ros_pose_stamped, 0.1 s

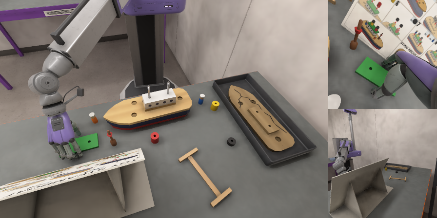R 778 -328 16, -1 5 -100, 99 14 0, 75, tips 15 3 122, 21 92 122, 4 92 122, -13 93 120, -28 93 103. Base. Camera 1102 -80 574, -61 11 -79, 17 99 1
pose: {position: {x: 0.7781, y: -0.3279, z: 0.0160}, orientation: {x: -0.654, y: -0.756, z: -0.016, w: 0.018}}
gripper: {position: 0.0746}
thumb: {thumb_x: 0.0152, thumb_y: 0.0026, thumb_z: 0.1220}
index: {index_x: 0.0213, index_y: 0.0924, index_z: 0.1222}
middle: {middle_x: 0.0038, middle_y: 0.0920, middle_z: 0.1224}
ring: {ring_x: -0.0127, ring_y: 0.0932, ring_z: 0.1196}
little: {little_x: -0.0280, little_y: 0.0927, little_z: 0.1029}
base: {forward: 0.0000, left: 0.0000, turn_left: 0.000}

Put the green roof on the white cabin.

pose: {position: {x: 0.7777, y: -0.3280, z: 0.0124}, orientation: {x: -0.654, y: -0.756, z: -0.016, w: 0.018}}
gripper: {position: 0.0749}
thumb: {thumb_x: 0.0153, thumb_y: 0.0029, thumb_z: 0.1220}
index: {index_x: 0.0212, index_y: 0.0920, index_z: 0.1223}
middle: {middle_x: 0.0038, middle_y: 0.0922, middle_z: 0.1224}
ring: {ring_x: -0.0126, ring_y: 0.0934, ring_z: 0.1196}
little: {little_x: -0.0279, little_y: 0.0930, little_z: 0.1029}
base: {forward: -0.0001, left: 0.0000, turn_left: 0.000}
